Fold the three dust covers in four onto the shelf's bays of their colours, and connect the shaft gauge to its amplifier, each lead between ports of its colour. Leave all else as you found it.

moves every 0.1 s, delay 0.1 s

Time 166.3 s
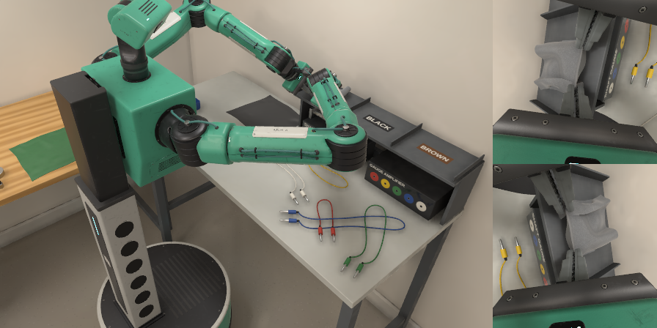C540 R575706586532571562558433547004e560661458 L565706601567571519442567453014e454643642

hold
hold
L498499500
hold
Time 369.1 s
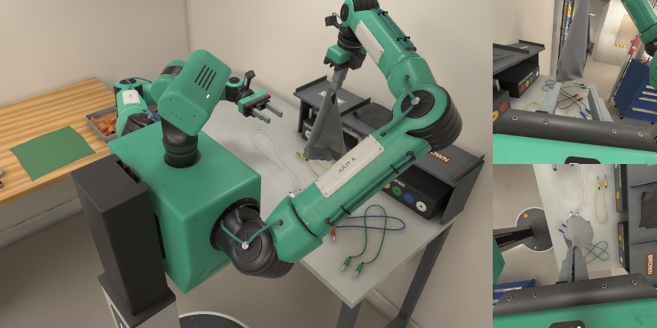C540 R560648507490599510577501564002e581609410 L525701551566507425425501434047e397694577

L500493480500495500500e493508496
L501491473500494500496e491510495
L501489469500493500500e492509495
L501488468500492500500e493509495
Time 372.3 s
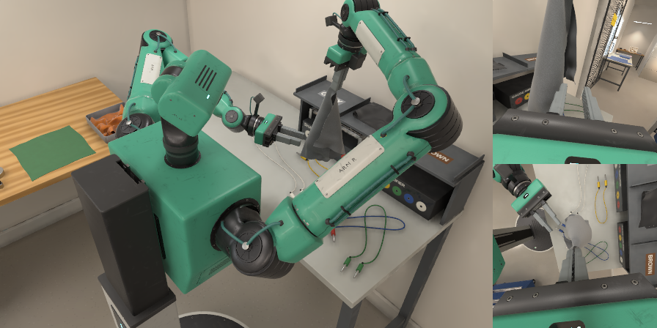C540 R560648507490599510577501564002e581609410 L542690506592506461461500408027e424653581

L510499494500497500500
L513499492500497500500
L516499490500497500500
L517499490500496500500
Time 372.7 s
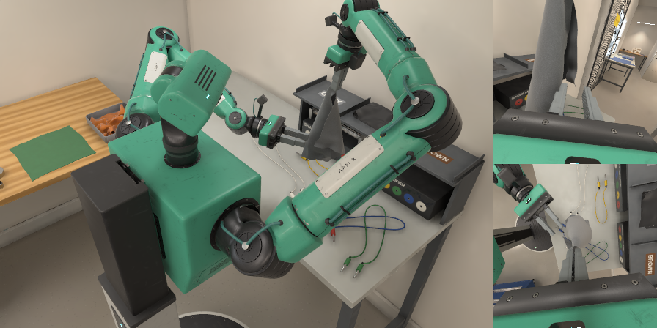C540 R560648507490599510577501564002e581609410 L546690504593506464464500407027e431650581

L517500491
L516500491500498500500
L516500492
L515500493
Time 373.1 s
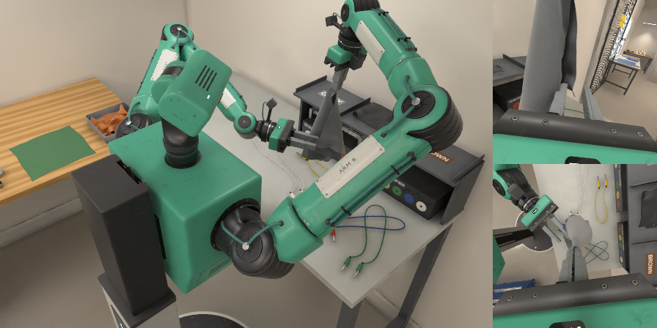C540 R560648507490599510577501564002e581609410 L553691501594506468467500405027e443646579

L511500495
L507500496
hold
hold
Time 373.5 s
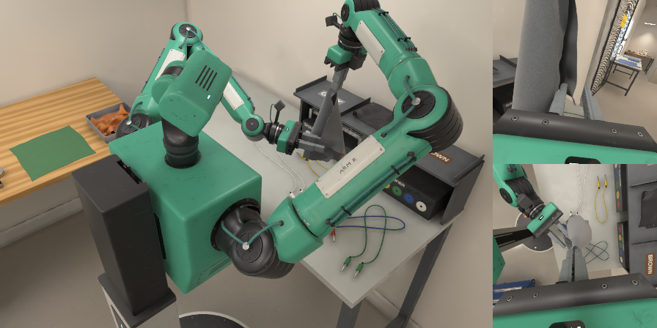C540 R560648507490599510577501564002e581609410 L558691499595506468468500405027e450645577

L499499499
hold
hold
L500499499500500500473
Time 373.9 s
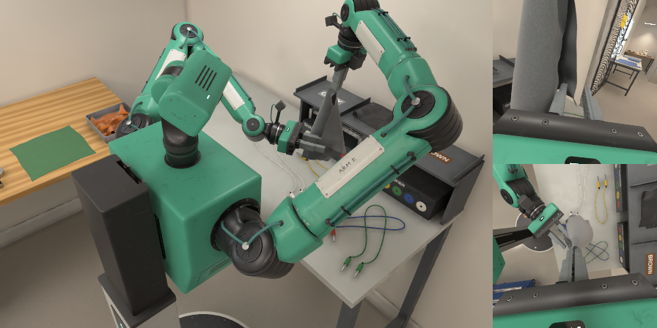C540 R560648507490599510577501564002e581609410 L559691499595506468468500405027e450645577

hold
hold
hold
hold
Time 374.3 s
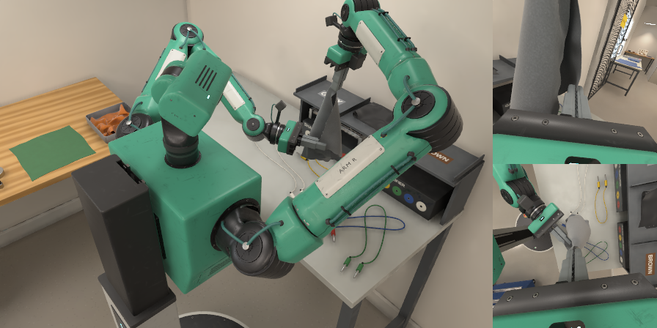C540 R560648507490599510577501564002e581609410 L559691499595506468468500405002e450645577

hold
hold
hold
hold
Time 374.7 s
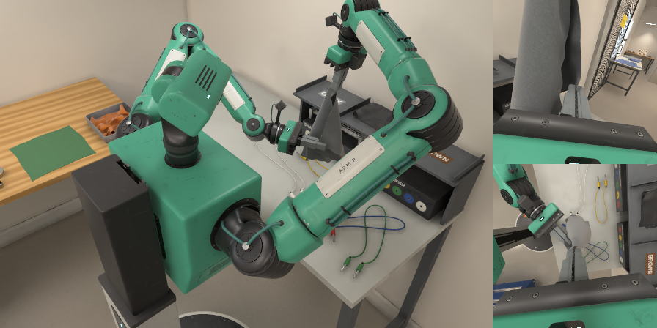C540 R560648507490599510577501564002e581609410 L559691499595506468468500405002e450645577

hold
hold
hold
hold
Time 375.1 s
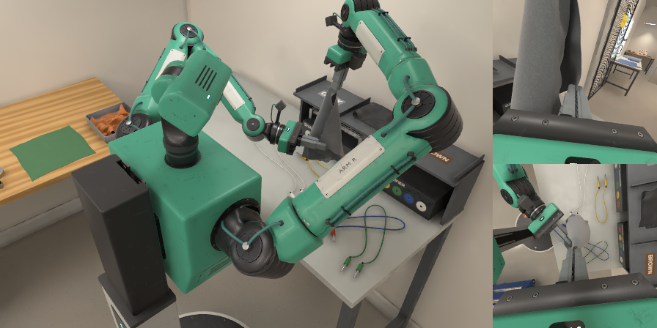C540 R560648507490599510577501564002e581609410 L559691499595506468468500405002e450645577

R499500499 L496499503501502500500
R498501500502500501500 L493498509501505501500
R496502502503500502500 L488496517501508501500
R496502502504500503500 L484496521501510501500
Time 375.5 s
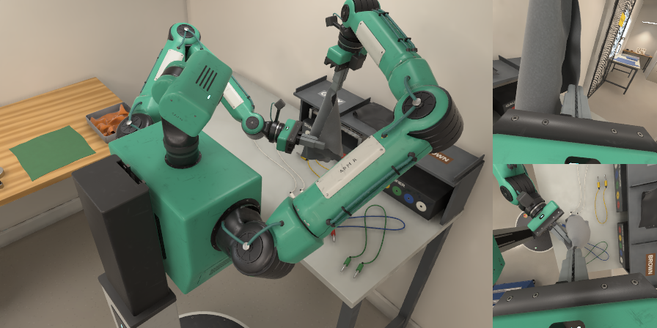C540 R560649507490599511577501564002e581609410 L558691501593507465465500406002e446646578

R497502502503500503500 L485497519501509501500
R498501501502500502500 L490498514501507501500
R499501500502500502500 L493497509501506501500e479529504
R499501499502500502500 L494498507501505501500
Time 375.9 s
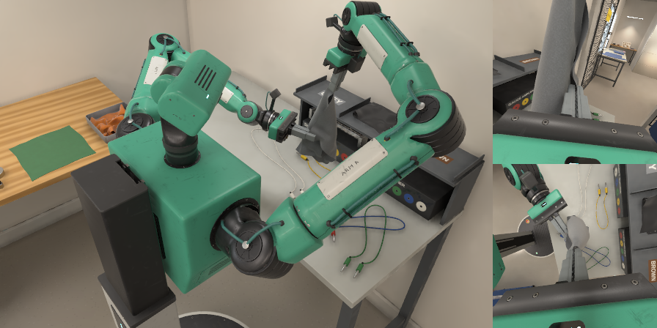C540 R558650509486598515577501564002e583611409 L552690509588509454454501411002e429658582

R498501499502500501500 L494498506500505500500
R498500500502500501500 L493498509500505500500
R498500501502500501500 L491498513501504501500
R498501501502500502500 L490498514501505501500
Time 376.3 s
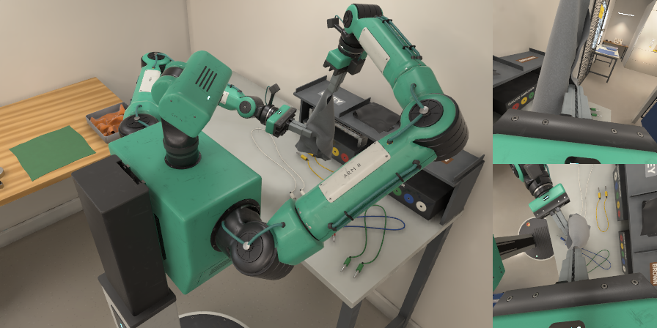C540 R558651509484597518577501564002e584612408 L550689513584511447447501415002e421677583

R498501500502500502500 L490496512501506500500
R499502500503500502500 L491496511501507500500
R498502500504500502500 L489496515501509501500
R497503501504500503500 L484496522501511501500
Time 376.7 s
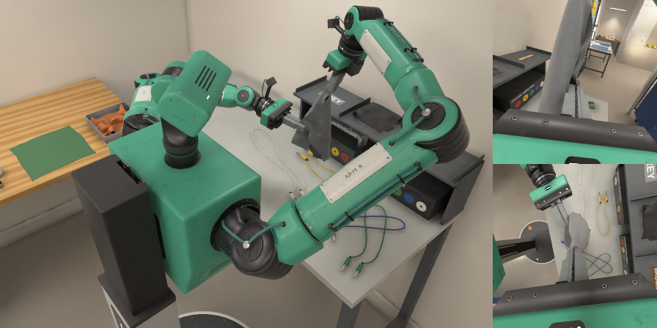C540 R557651510481596521577501564002e585614407 L545689519580513441441501419002e414693581

R496504503505500505500 L480494527502512502500
R496505503506500506500 L480493527503512503500
R497507502508500507500e511512491 L483490524506510506500
R498509501511499508500 L487486520509507509500
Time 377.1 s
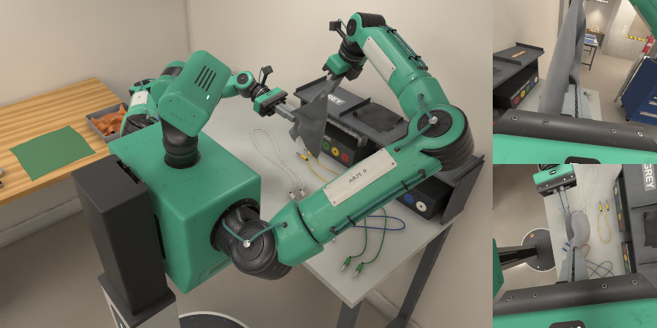C540 R556653512475593527577502564002e588617405 L538687530569518430428501430002e410697579

R499511500512499509500 L489484516512503510500
R499511500513499511500 L490483515514502511500
R498511500513499511500 L490482515515501512500e510472505
R499512500513499511500 L490481516515501512500e512471505
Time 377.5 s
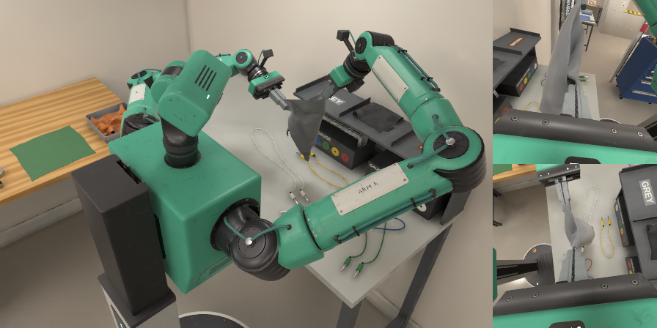C540 R555658513463583541576501565002e595626399 L532681538560538430424501435002e410688581

R499512500513499511500 L490481514514501512500
R499513500513499511500e514535487 L491480513514501512500
R498512501512498511500e512531490 L495478509515501511500
R497514501512498510500e511534494 L498477504515500511500
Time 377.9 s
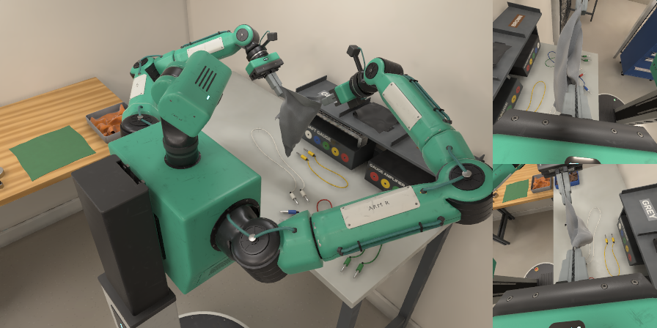C540 R554664514450567555574501567002e602639392 L528673545551561439423500436002e415677583

R497516502511498510500 L501475499515500512500
R497517502511498510500 L504474495514500512500
R497517502510498510500 L506474494514500511500e534463496
R497516502510498509500 L506474494514500511500e532461493
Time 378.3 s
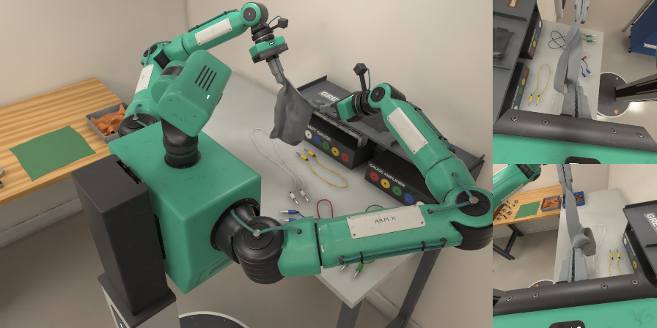C540 R553670515439549562572501570002e606654389 L529663546538580454423500437002e427664583

R495516503510498509500e505551502 L505473493515500511500e534461490
R494517504510498510500e502561506 L505474492515500511500
R494518506510497511500e499561507 L508475490513500510500
R492518508511496511500e494562512 L509477487512500510500e531461481
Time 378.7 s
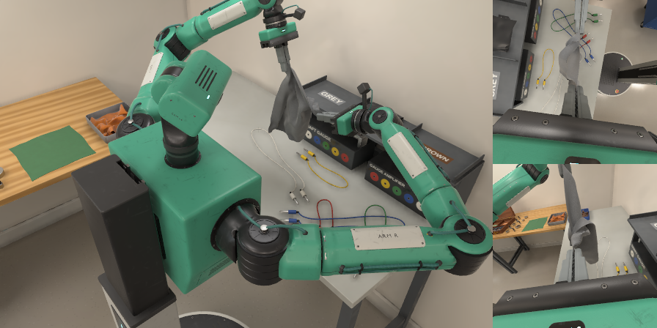C540 R551677517431530566569501572002e608675390 L531652544524593472423501437002e440648580

R492515508509497509500e492557513 L508481487510500508500e522463481
R493509506506498507500e492542511 L506484490507500505500e514470485
R494505503504498504500e494524508 L502492494504500502500e508485491
Re497511505
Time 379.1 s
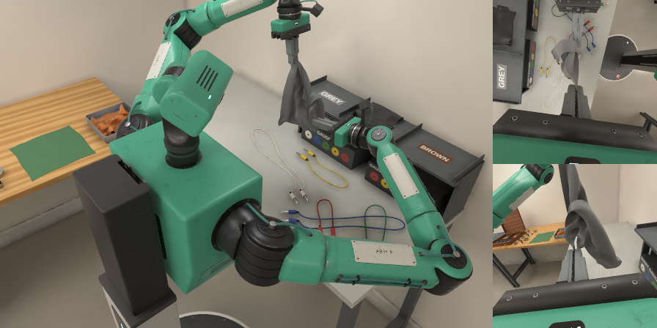C540 R549683520425512565566501575002e605696394 L535644539512598486423500436002e450633573

R498500501500500500500 L499499500
R499499500
hold
hold
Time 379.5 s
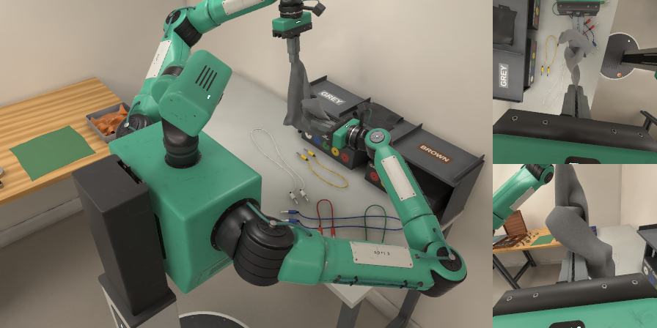C540 R548683521424510565565501576002e605699394 L536644539512598487423501436002e450632572

hold
R498499500
hold
hold
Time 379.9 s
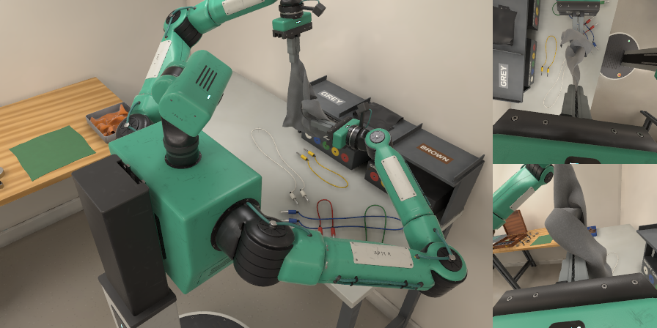C540 R548683521424510565565501576002e605698394 L536644539512598487423501436002e450632572

hold
hold
hold
hold
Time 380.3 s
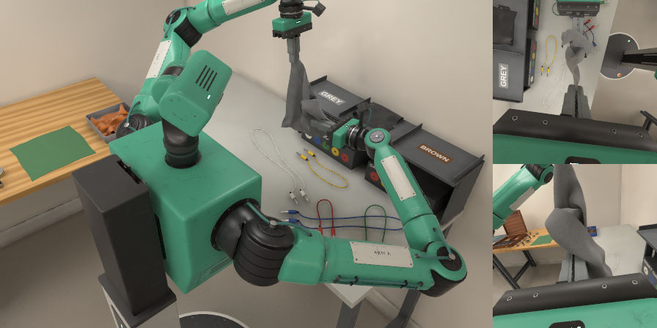C540 R548683521424510565565501576002e605698395 L536644539512598487423501436002e450632572

R499499499500500499518
hold
hold
hold
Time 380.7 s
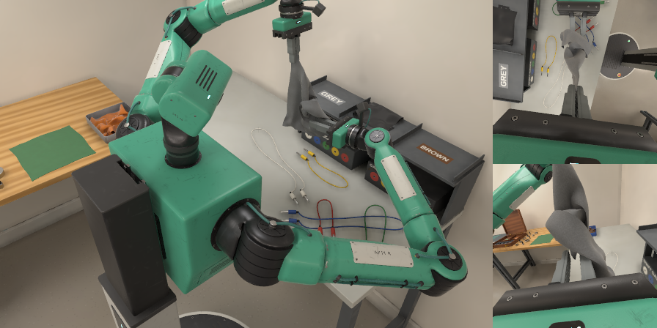C540 R548683521425511565565501576020e605698394 L536644539512598487423501436002e450632572

R499499499500500500516
R500500498
R501502497
hold
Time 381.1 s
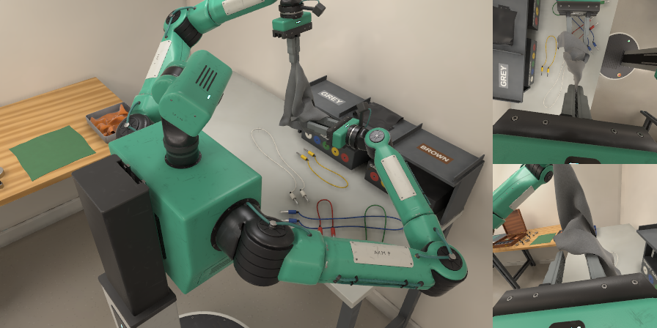C540 R548684521425511565565501576036e605698394 L536644539512598487423501436002e450632572

hold
hold
hold
R501501497
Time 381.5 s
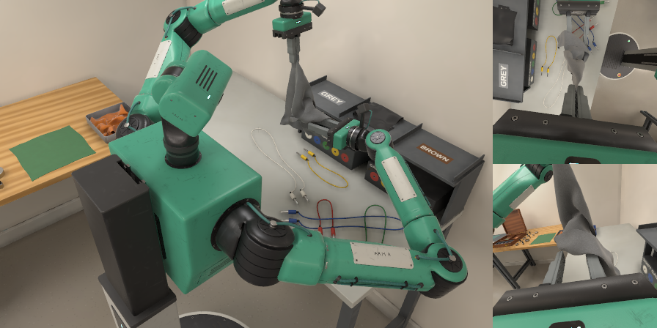C540 R548684520425511565565501576036e605699394 L536644539512598487423501436002e450632572

R504504495500500501503
R507507491500501501503e497513491
R510509488e495519489
R512511487501501500500
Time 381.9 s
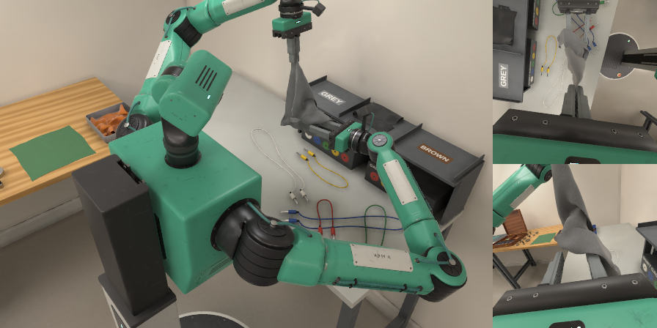C540 R550686519425510565565502576039e604701392 L536644539512598487423501436002e450632572

R513512487501501500500
R513512486501502501500
R512513486501503501500
R510513487501503501500
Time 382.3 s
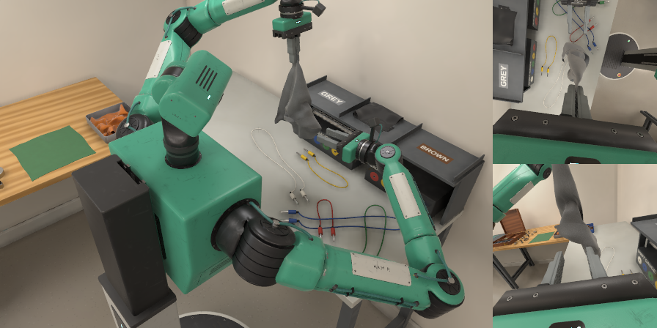C540 R556691513426509567567501574039e602707385 L536644539512598487423501436002e450632572

R508512488501503500500
R506510491500503500500
R504506494500502500500
R501503497
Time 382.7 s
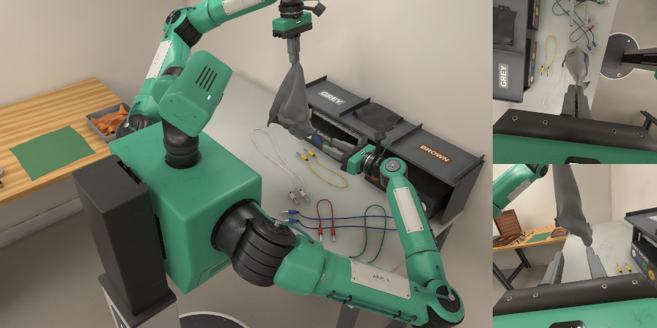C540 R560696509429507570570501571039e600710378 L536644539512598487423501436002e450632572

hold
hold
hold
hold
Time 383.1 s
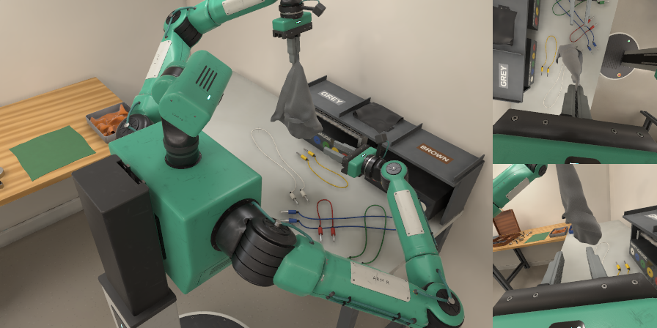C540 R561697508430507571571501571039e600711377 L536644539512598487423501436002e450632572

hold
hold
hold
R499499499500501500500
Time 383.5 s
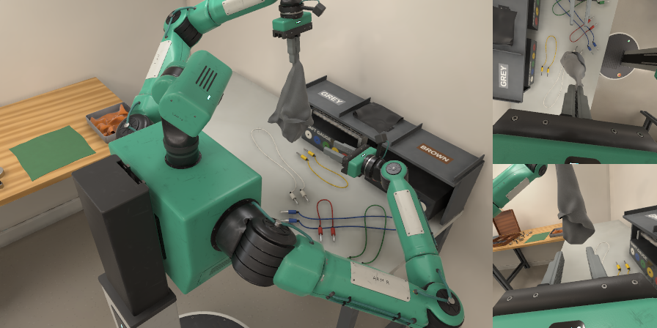C540 R561697508430507571571501571039e600711377 L536644539512598487423501436002e450632572

hold
hold
hold
hold
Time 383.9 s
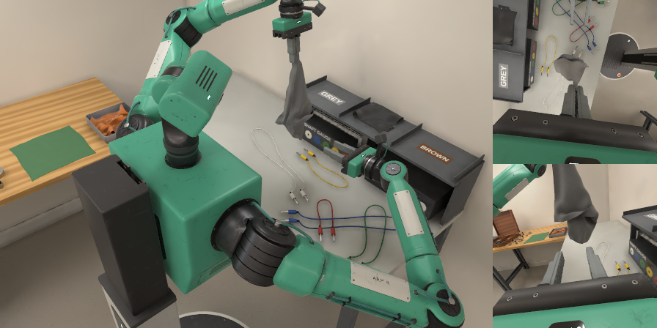C540 R561697508430507571572501570039e600711376 L536644539512598487423501436002e450632572

hold
hold
hold
hold
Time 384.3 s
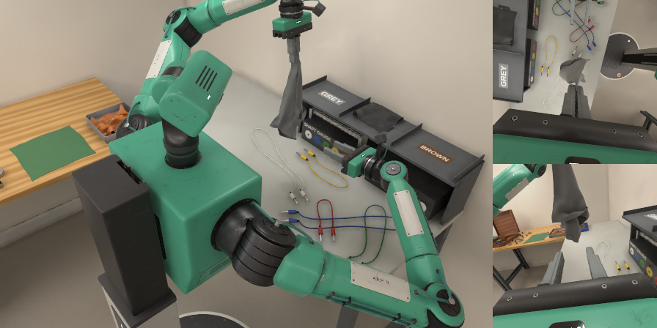C540 R561697508430507571571501570039e600711376 L536644539512598487423501436002e450632572

hold
hold
hold
hold
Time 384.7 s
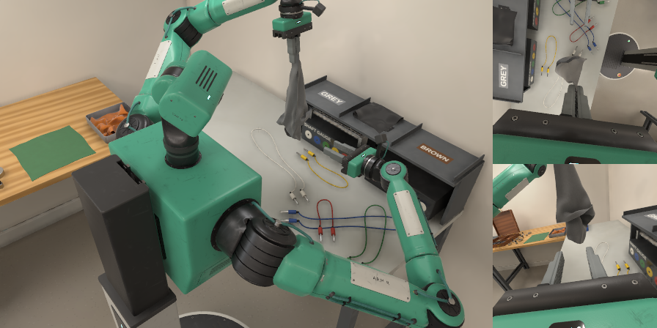C540 R561697508430507571571501570039e600711376 L536644539512598487423501436002e450632572

hold
hold
hold
hold
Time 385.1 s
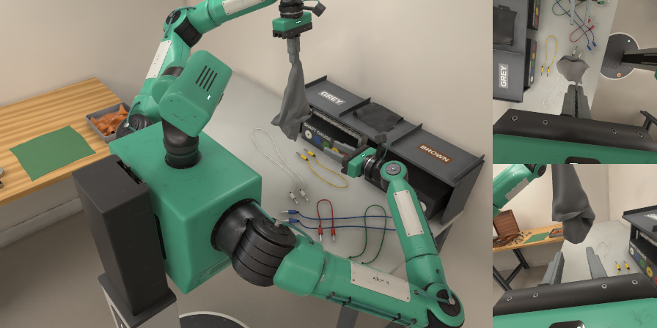C540 R561697508430507571571501570039e600711376 L536644539512598487423501436002e450632572

hold
hold
hold
hold
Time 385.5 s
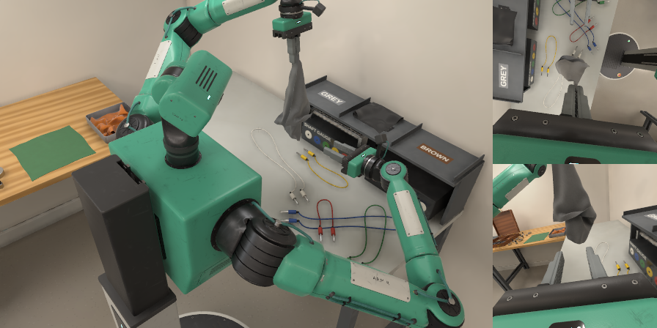C540 R561697508430507571571501570039e600711376 L536644539512598487423501436002e450632572

hold
hold
hold
hold
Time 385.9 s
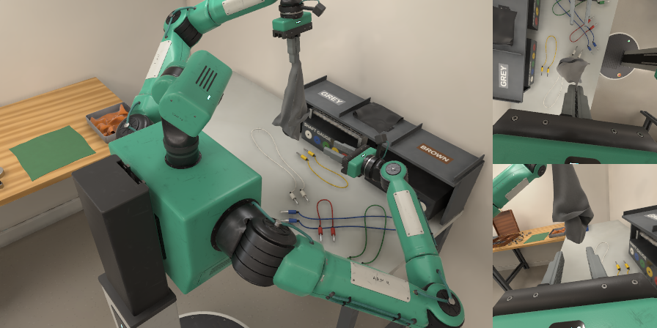C540 R561697508430507571571501570039e600711376 L536644539512598487423501436002e450632572

hold
hold
hold
hold
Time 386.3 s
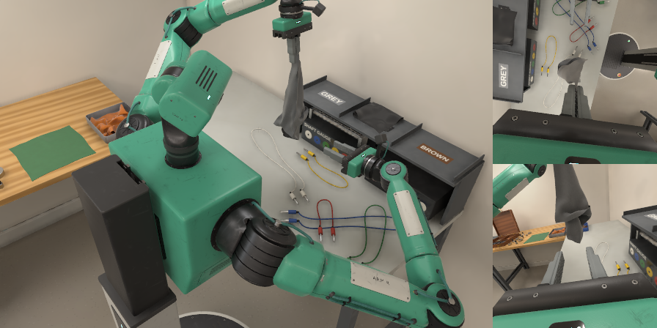C540 R561697508430507571571501570039e600711376 L536644539512598487423501436002e450632572

hold
hold
hold
hold
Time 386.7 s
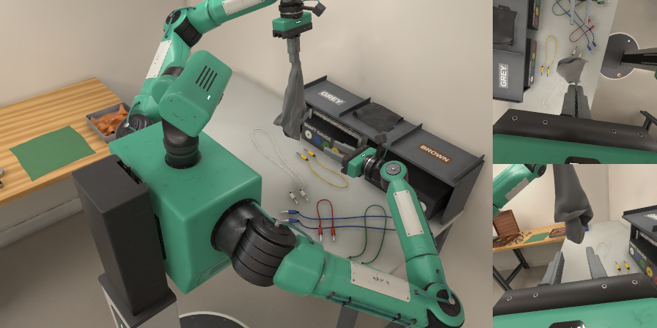C540 R561697508430507571571501570039e600711376 L536644539512598487423501436002e450632572

hold
hold
hold
hold
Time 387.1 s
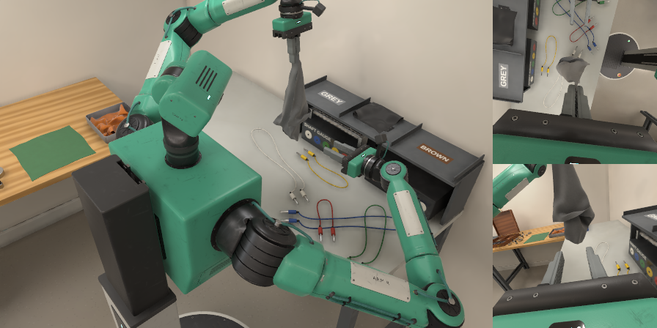C540 R561697508430507571571501570039e600711376 L536644539512598487423501436002e450632572

hold
hold
hold
hold
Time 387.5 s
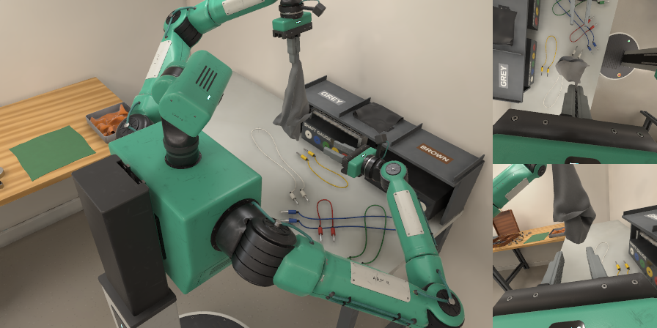C540 R561697508430507571571501570039e600711376 L536644539512598487423501436002e450632572

R499498500 L498499499500498500500
R498497500 L498499499500495500500e496494498
R497496501500501500500e502496502 L498499499500491500500e492488496
R497495501 L497499498500488500500
R497493501500502500500 L496499499500485500500
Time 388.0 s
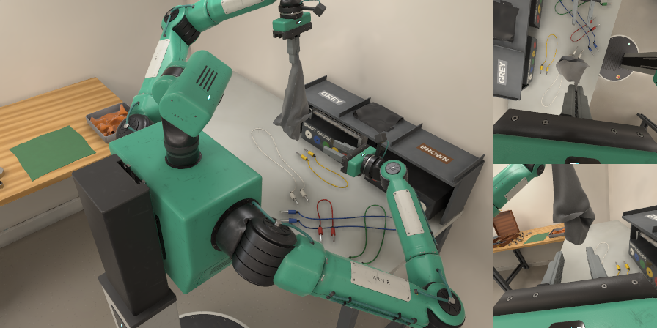C540 R560697508430507572572501570039e600710376 L536644539513598488427501431002e448629571

R498493502500502500500 L497499499500484500500
R498494502500502500500 L497500499500484500500e495494498
R497494501500502500500 L497500499500484500500
R497493501500502500500 L497498499500484499500
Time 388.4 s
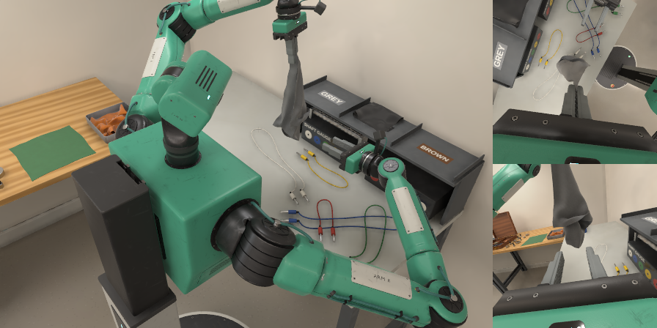C540 R560694509432507573574501568039e601708376 L535644538515598491445501417002e445627570

R497493501500502500500 L497499499500484500500
R497493502500502500500 L497499499500484500500
R497494502500502500500 L497499499500484500500
R497494502500502500500 L496499499500484500500
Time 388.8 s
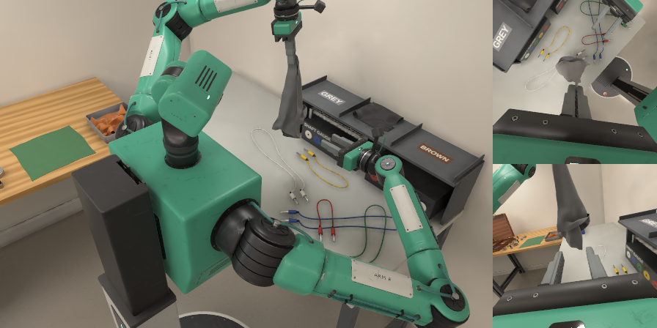C540 R559692510434507575575502566039e602707376 L534644538517598494466501406002e443625570

R496494502500502499500 L496499499500483500500e496494497
R495494503500502499500 L496499499500484500500e496493496
R494495505501502500500 L497499498500484500500e497494497
R494496507500502500500 L497500499500484500500
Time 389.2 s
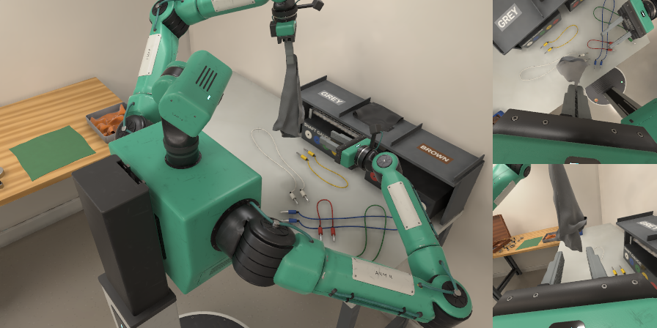C540 R558690511437507577577501563039e603705377 L533644538518598498489500401002e441622568

R494496508500502500500 L497499499500484500500
R493496508500502500500 L497499499500484500500
R492497507500503500497 L497499499500484500500
R492496507500503500500 L497499498500484500500
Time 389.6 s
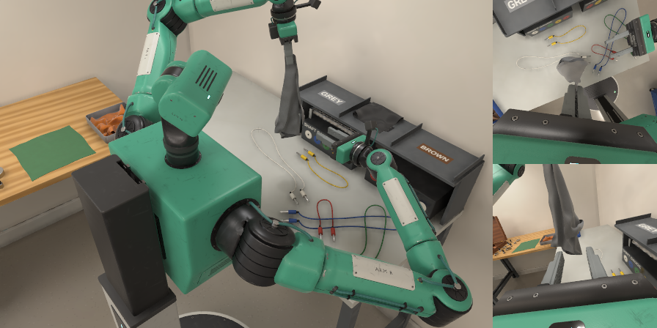C540 R555688515439507579579501561039e603703380 L532644538518598502513500401002e440620567

R493496507500502500500 L496499498500484499500e498493495
R493496507500502500500e503491508 L497499499500484499500e498492495
R494497507500503500500 L496499499500484500500
R493496507 L496499499500484500500
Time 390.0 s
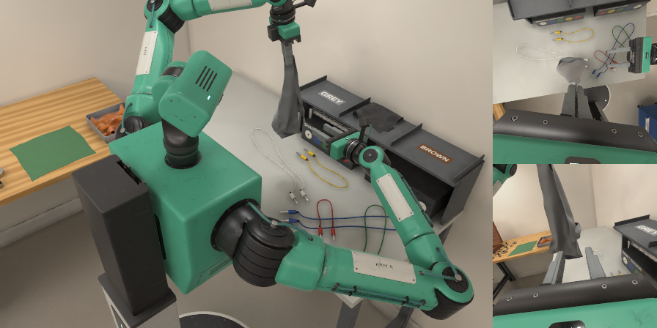C540 R552687518442507581581501558036e604700383 L531644538517598506535500406002e438617565

R493497507500502500500 L497500499500485500500
R495497505 L498499499500489500500
R497498503500501499500 L498499499500493500500
hold
